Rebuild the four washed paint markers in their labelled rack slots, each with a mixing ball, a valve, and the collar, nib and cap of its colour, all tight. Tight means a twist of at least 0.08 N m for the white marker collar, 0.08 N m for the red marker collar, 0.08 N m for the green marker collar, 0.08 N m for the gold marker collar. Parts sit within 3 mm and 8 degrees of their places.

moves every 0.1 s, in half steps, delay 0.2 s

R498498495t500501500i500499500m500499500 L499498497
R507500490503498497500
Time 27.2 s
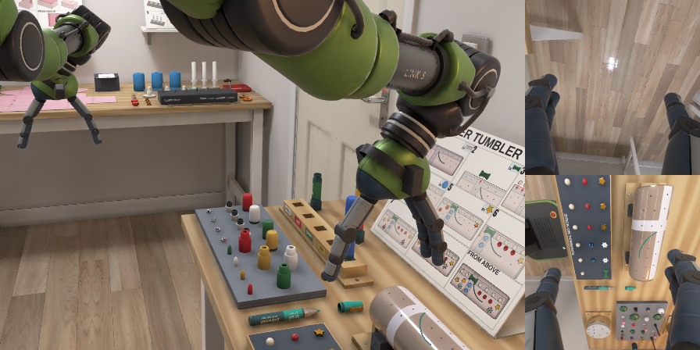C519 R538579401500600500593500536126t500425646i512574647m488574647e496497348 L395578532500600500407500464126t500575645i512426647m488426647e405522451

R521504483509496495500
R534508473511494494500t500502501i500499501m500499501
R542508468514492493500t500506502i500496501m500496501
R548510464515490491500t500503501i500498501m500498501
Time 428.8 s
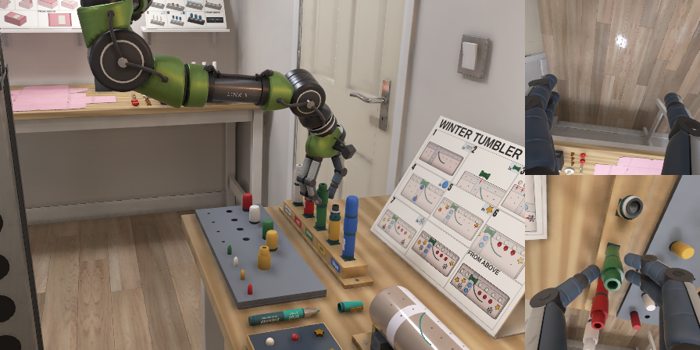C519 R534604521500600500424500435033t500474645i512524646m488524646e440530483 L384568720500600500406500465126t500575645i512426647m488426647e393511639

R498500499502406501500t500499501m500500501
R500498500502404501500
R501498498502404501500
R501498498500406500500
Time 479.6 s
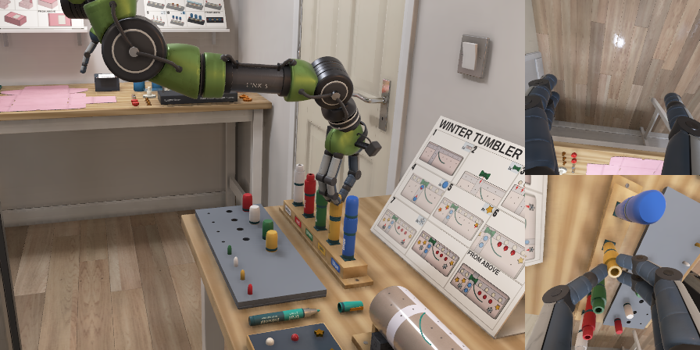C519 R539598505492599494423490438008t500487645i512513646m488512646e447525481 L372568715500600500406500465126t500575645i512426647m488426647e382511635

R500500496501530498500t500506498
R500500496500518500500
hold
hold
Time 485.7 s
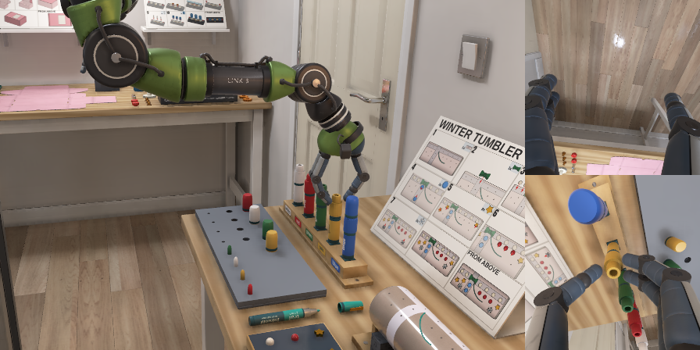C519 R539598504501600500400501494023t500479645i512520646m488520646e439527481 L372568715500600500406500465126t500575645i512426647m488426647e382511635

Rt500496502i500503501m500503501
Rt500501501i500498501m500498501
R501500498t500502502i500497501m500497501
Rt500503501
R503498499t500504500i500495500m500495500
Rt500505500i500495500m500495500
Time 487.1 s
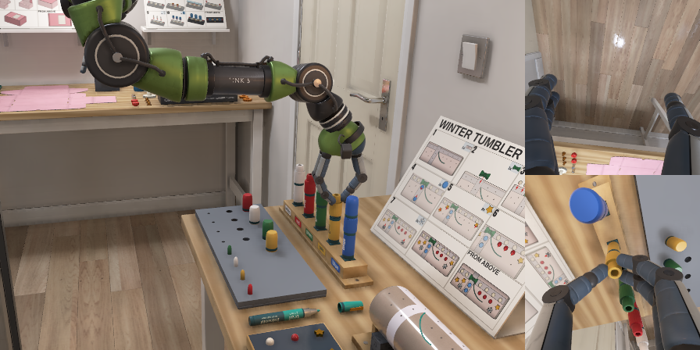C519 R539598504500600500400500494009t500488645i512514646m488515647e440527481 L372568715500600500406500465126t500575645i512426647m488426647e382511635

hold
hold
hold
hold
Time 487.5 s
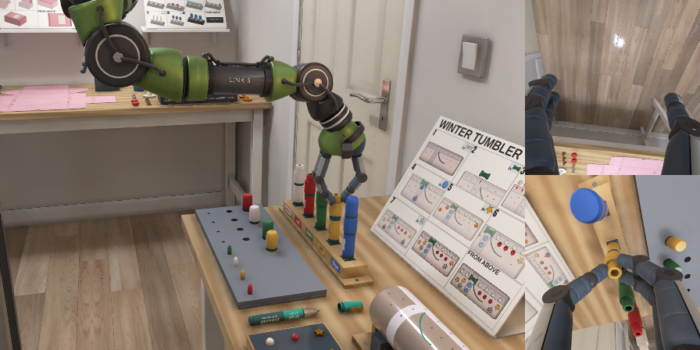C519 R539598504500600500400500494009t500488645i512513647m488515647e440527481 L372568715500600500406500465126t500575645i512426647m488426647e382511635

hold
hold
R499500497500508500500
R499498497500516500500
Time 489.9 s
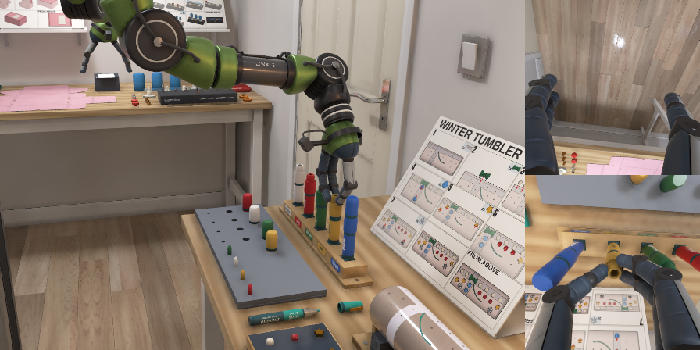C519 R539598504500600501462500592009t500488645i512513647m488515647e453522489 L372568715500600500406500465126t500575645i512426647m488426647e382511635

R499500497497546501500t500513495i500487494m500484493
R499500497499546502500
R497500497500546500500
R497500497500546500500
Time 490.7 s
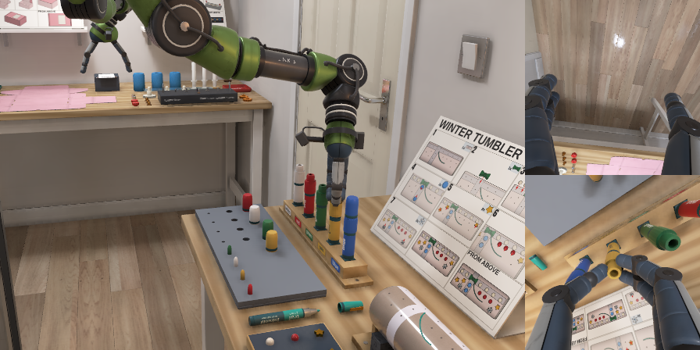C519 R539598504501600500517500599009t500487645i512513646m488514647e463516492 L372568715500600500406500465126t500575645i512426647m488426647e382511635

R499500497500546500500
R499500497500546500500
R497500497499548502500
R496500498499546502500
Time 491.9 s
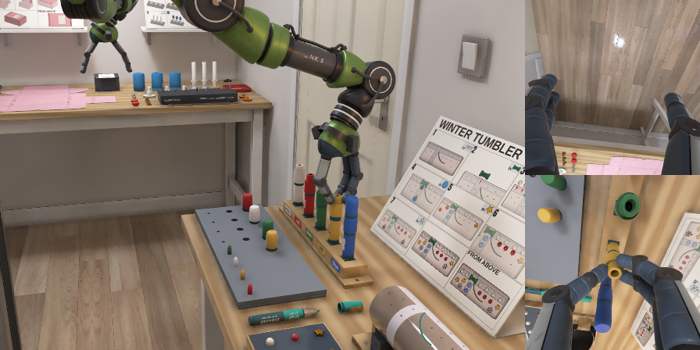C519 R539598504501600500585499552009t500488645i512513646m488514647e477506492 L372568715500600500406500465126t500575645i512426647m488426647e382511635

R496500498500540500500
R496500498500530500500
R497500497502518501500
hold
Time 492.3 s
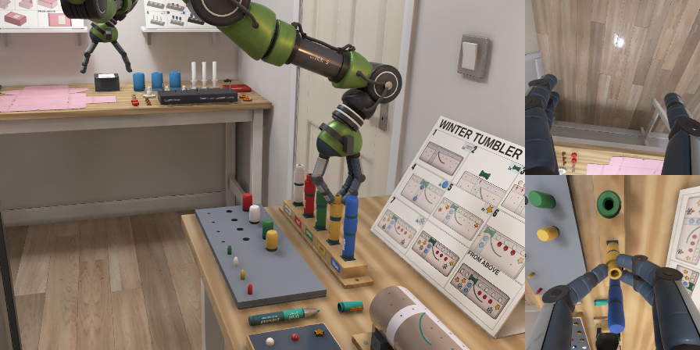C519 R539598504501600499596500529009t500488645i512513646m488514647e480503491 L372568715500600500406500465126t500575645i512426647m488426647e382511635

hold
R496500498499500502500
hold
hold
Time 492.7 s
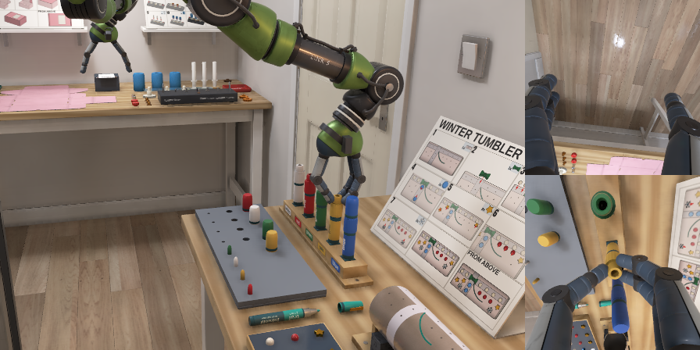C519 R539598504500600500597500523009t500488645i512513646m488514647e480503490 L372568715500600500406500465126t500575645i512426647m488426647e382511635

hold
R495500496500506500500
R495500496500516500500
R495500496500528500500
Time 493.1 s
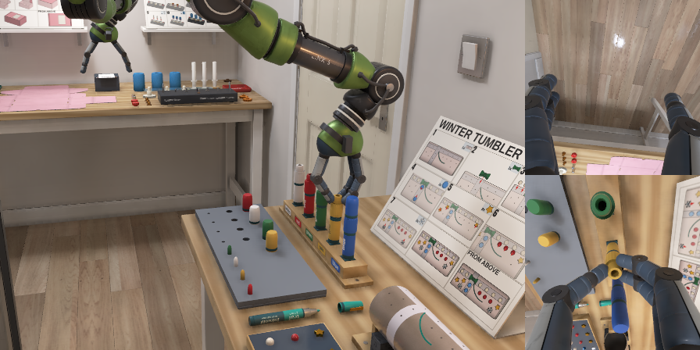C519 R539598504500600499597500523009t500488645i512513646m488514647e481502490 L372568715500600500406500465126t500575645i512426647m488426647e382511635

R494500498502538501500
R496500498502544501500
R496500498502546501500
R496500498499546502500
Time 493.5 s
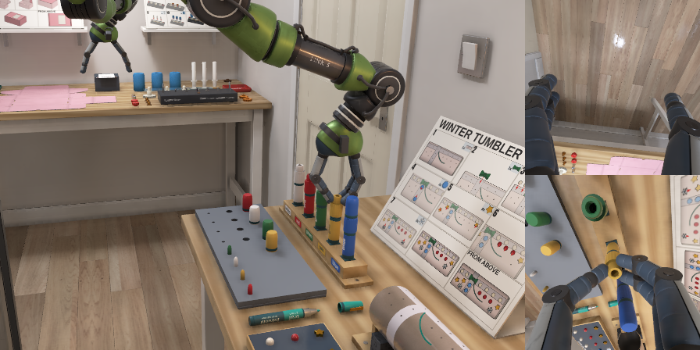C519 R539598504500600499600500505009t500488644i512513646m488515647e480504489 L372568715500600500406500465126t500575645i512426647m488426647e382511635

R496500498499546502500
R498500499502546501500
R498500499502548501500
R499500497502548501500
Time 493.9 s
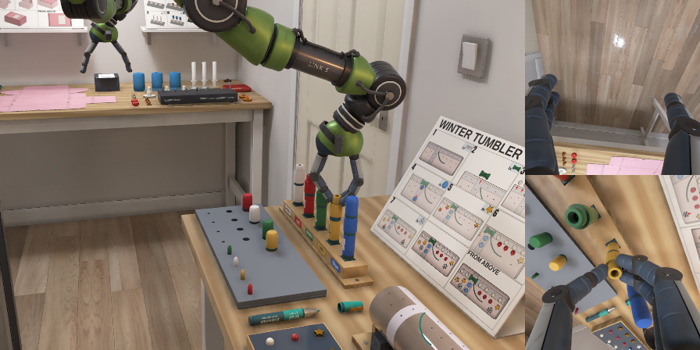C519 R539598504500600499597500477009t500488645i512513646m488515647e479505487 L372568715500600500406500465126t500575645i512426647m488426647e382511635

R497500497502548501500t500513494m500486494
R497498497502546501500
R498498499500546500500
R498498499500546500500
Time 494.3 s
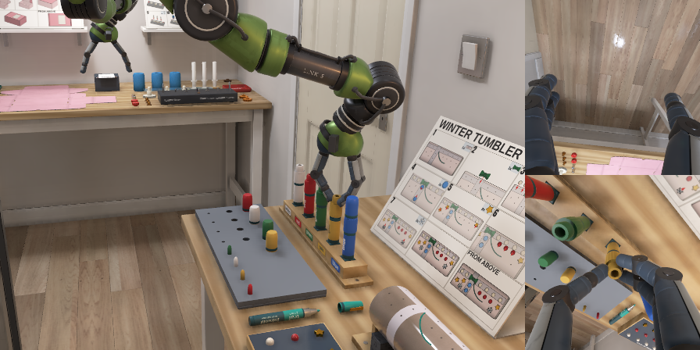C519 R539598504500600499587500451009t500488645i512513646m488514647e476508484 L372568715500600500406500465126t500575645i512426647m488426647e382511635

R498498499501548498500
R499498497503548499500
R499500497502548501500
R501500498502546501500
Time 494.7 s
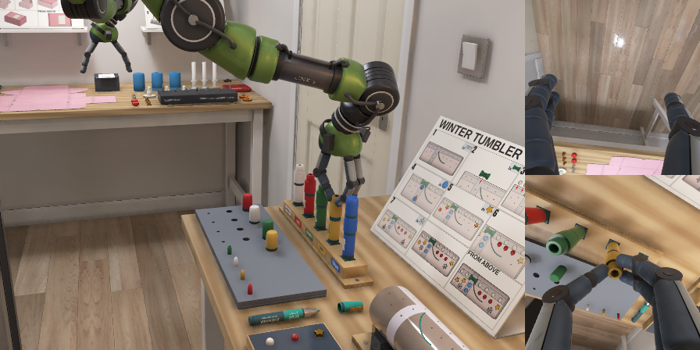C519 R539598504500600499570499428009t500488644i512513646m488515647e471513482 L372568715500600500406500465126t500575645i512426647m488426647e382511635

R501500498502546501500
R501500498503546499500
R499500497503548499500
R499500497500548500500
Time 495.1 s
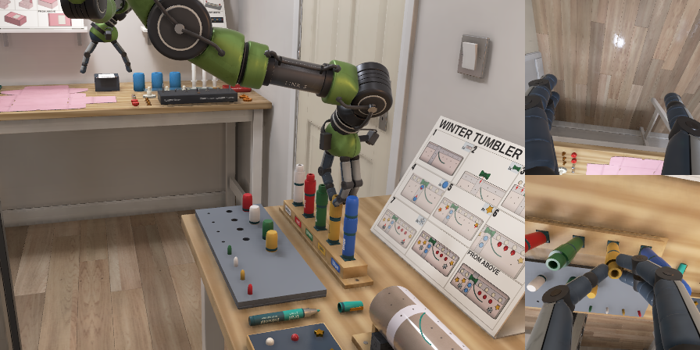C519 R539598504499600500547500412009t500488644i512513646m488515647e466516480 L372568715500600500406500465126t500575645i512426647m488426647e382511635

R497500497500546500500
R499500497500546500500
R499500497503546499500
R501500498503548499500
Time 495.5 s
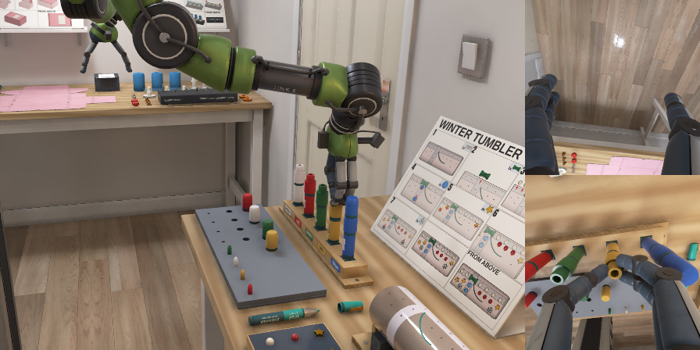C519 R539598504499600499520499402009t500488644i512513646m488515647e461519479 L372568715500600500406500465126t500575645i512426647m488426647e382511635

R501498498503548499500
R501498498501546498500
R499498497501546498500
R499500497501546498500
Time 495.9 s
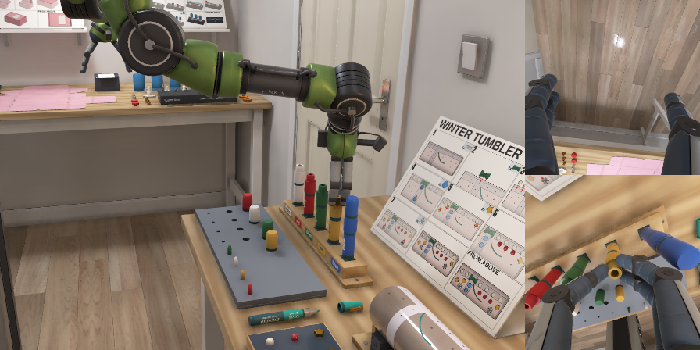C519 R539598504499600500492500400009t500488644i512513646m488515647e455522478 L372568715500600500406500465126t500575645i512426647m488426647e382511635

R499500497502548501500
R499500497502548501500
R499500497501548498500
R499500497501546498500
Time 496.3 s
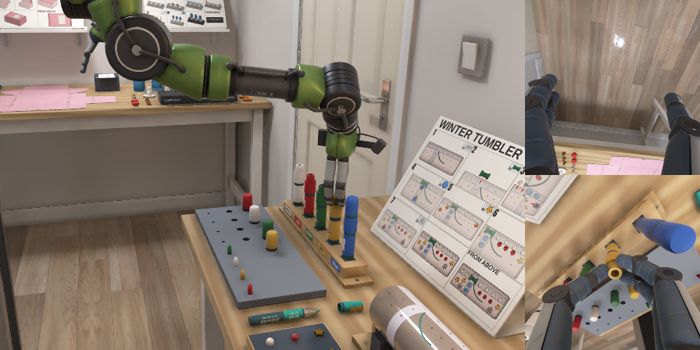C519 R539598504499600500464500407009t500488644i512513646m488515647e450524478 L372568715500600500406500465126t500575645i512426647m488426647e382511635

R499500497501546498500
R499500497501546498500
R499500497501546498500
R499500497501546498500
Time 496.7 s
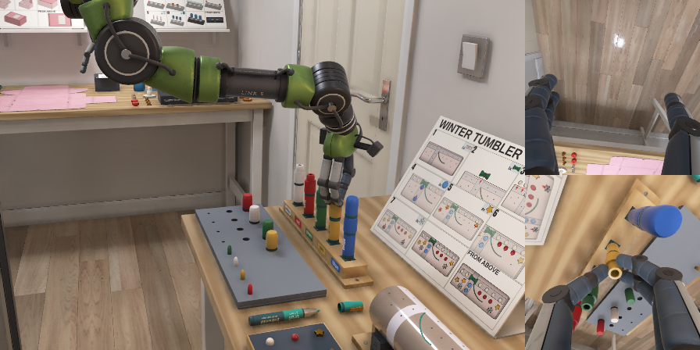C519 R539598504499600500440499420009t500488644i512513646m488515647e446526479 L372568715500600500406500465126t500575645i512426647m488426647e382511635

R501498498501548498500
R501498498501548498500
R499498497501546498500t500514494m500487495
R499498497501538498500
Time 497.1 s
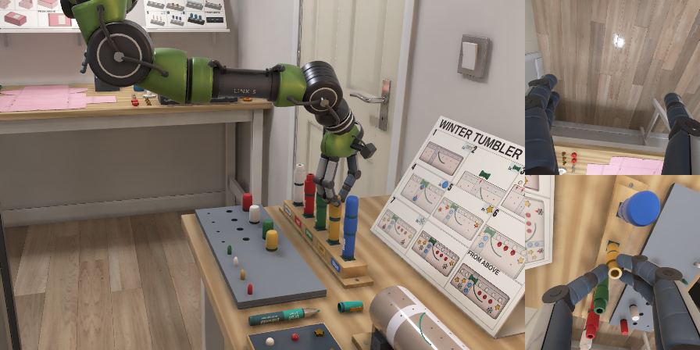C519 R539598504499600500420500440009t500488644i512513646m488515647e442527479 L372568715500600500406500465126t500575645i512426647m488426647e382511635

R499500497501530498500
R501500498501518498500
hold
hold
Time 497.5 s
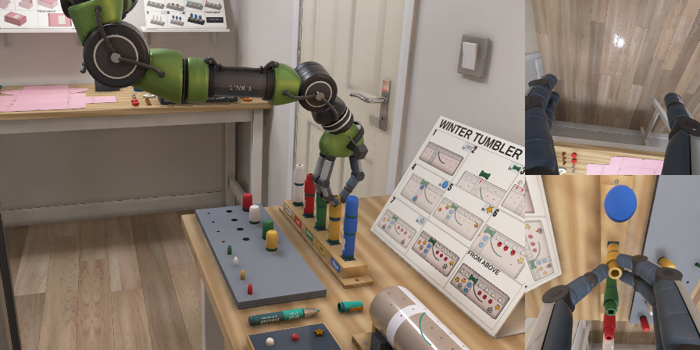C519 R539598504500600500409500460009t500488644i512513646m488515647e440527480 L372568715500600500406500465126t500575645i512426647m488426647e382511635

hold
Ri500488495
Rt500508496i500493497m500492496
R499498497t500497500i500503499m500501499
Rt500489501i500509500m500507500
Rt500488501i500510500m500508500
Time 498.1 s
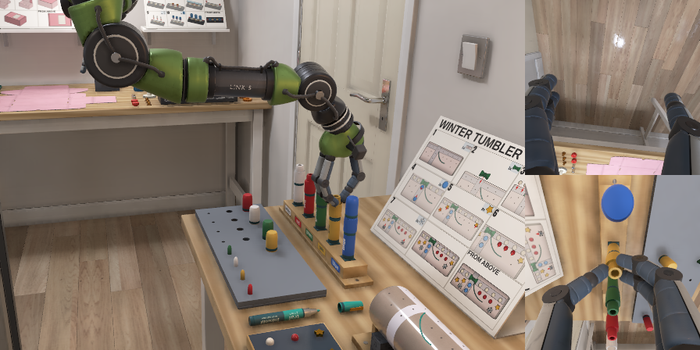C519 R539598504500600500408500461009t500488644i512513646m488515647e440527480 L372568715500600500406500465126t500575645i512426647m488426647e382511635

Rt500489501i500509501m500508500
Rt500495500i500504500m500504500
Rt500499500
hold
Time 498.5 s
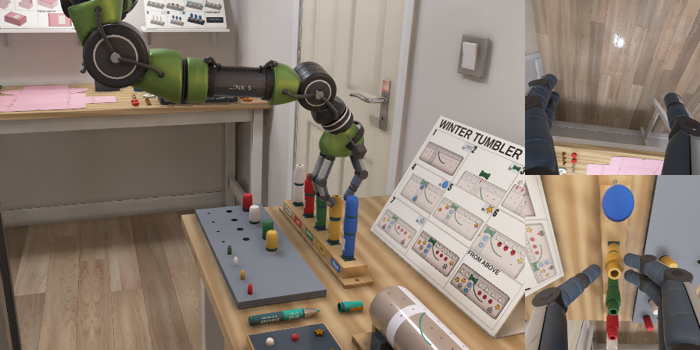C519 R539598504500600500408500461029t500476645i512522646m488522646e440527480 L372568715500600500406500465126t500575645i512426647m488426647e382511635

R496500498
R495500502500498500500
R495500502500486500500
R496498500500468500500
R497498497500446500500
R497498497500426500500
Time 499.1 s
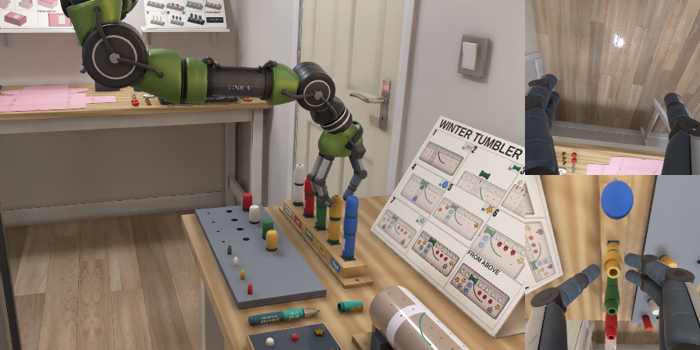C519 R539598505500600500409500459030t500476645i512523646m488523646e439527480 L372568715500600500406500465126t500575645i512426647m488426647e382511635

R499500497502416501500
R501498498502410501500
R501498498502410501500
R502496496502410501500
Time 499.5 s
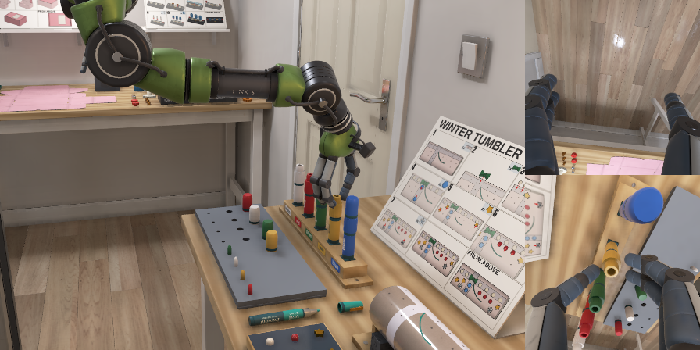C519 R538598504500600500431500428030t500476645i512523646m488523646e442527479 L372568715500600500406500465126t500575645i512426647m488426647e382511635

R500498496502410501500
R500498496500410500500
R499498497500410500500
R501498498502410501500
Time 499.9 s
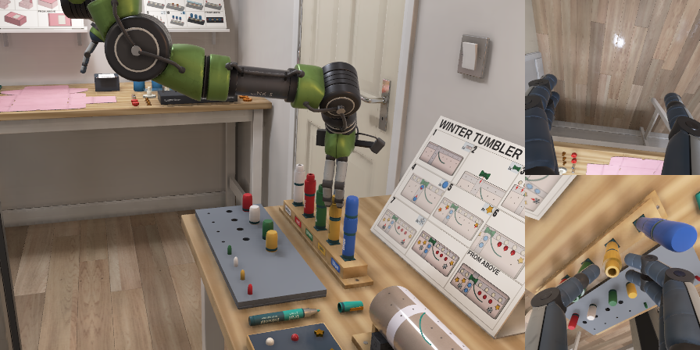C519 R539598504499600500478500403030t500476645i512523646m488523646e451524478 L372568715500600500406500465126t500575645i512426647m488426647e382511635

R501498498502410501500
R501498498502410501500
R498498499500410500500
R498498499500412500500
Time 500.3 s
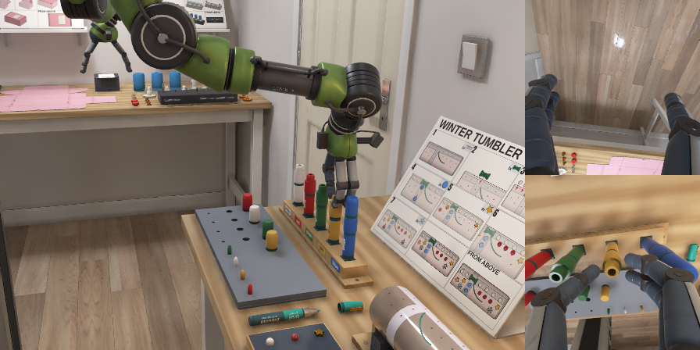C519 R539598504500600500531500405030t500476645i512523646m488523646e462519479 L372568715500600500406500465126t500575645i512426647m488426647e382511635

R496498498499412502500
R499498497499412502500
R499498497499410502500
R499498497500410500500
